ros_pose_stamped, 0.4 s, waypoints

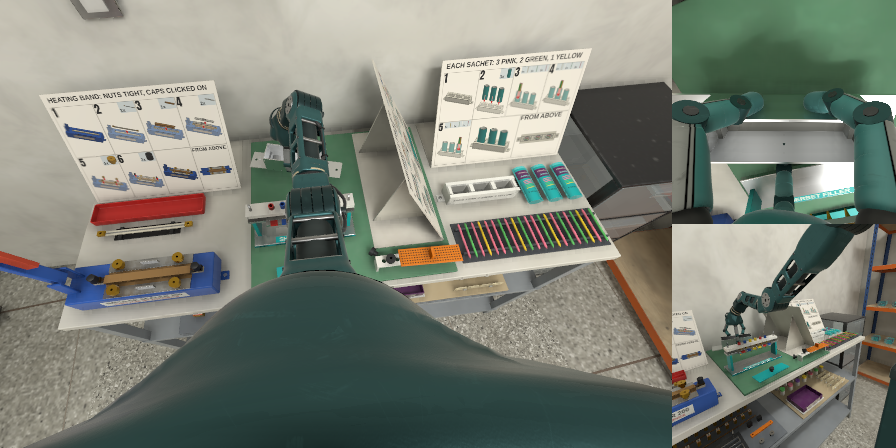R 700 37 92, 13 -4 -99, -71 -70 -7, 57, tips 0 -31 150, 26 15 150, -43 25 153. Base. Head -7 62. Camera 95 -8 773, 47 -6 -88, -12 -99 0
pose: {position: {x: 0.6996, y: 0.0372, z: 0.0918}, orientation: {x: -0.919, y: 0.389, z: -0.069, w: 0.008}}
gripper: {position: 0.0570}
thumb: {thumb_x: 0.0000, thumb_y: -0.0308, thumb_z: 0.1500}
index: {index_x: 0.0260, index_y: 0.0150, index_z: 0.1502}
middle: {middle_x: -0.0429, middle_y: 0.0248, middle_z: 0.1528}
base: {forward: 0.0000, left: 0.0000, turn_left: 0.000}
head: {pan: -0.121, tilt: 1.082}

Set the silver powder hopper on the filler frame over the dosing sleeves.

pose: {position: {x: 0.6996, y: 0.0373, z: 0.1334}, orientation: {x: -0.919, y: 0.389, z: -0.069, w: 0.008}}
gripper: {position: 0.0420}
thumb: {thumb_x: 0.0000, thumb_y: -0.0209, thumb_z: 0.1466}
index: {index_x: 0.0103, index_y: 0.0058, index_z: 0.1434}
middle: {middle_x: -0.0101, middle_y: 0.0057, middle_z: 0.1423}
